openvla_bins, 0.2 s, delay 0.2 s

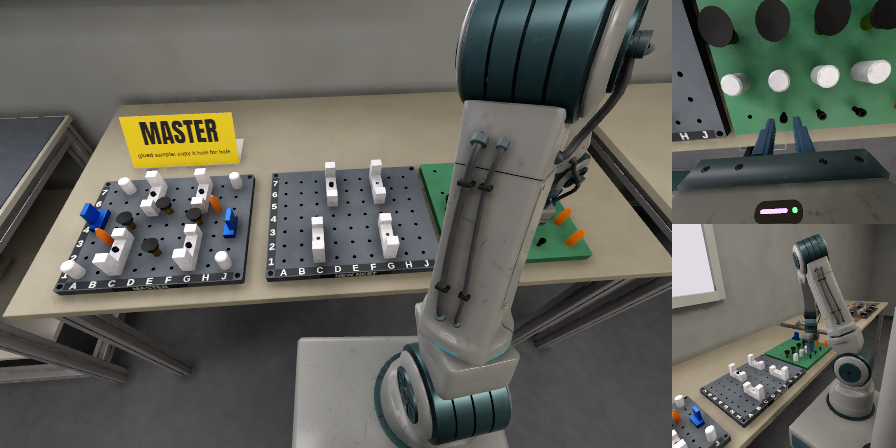R 354 29 689, -1 58 82, 100 -5 4, 24. Base. Head -1 54. Camera 645, 0 -58 -81

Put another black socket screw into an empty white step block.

128 130 130 128 128 128 57 128 128 128 128 128
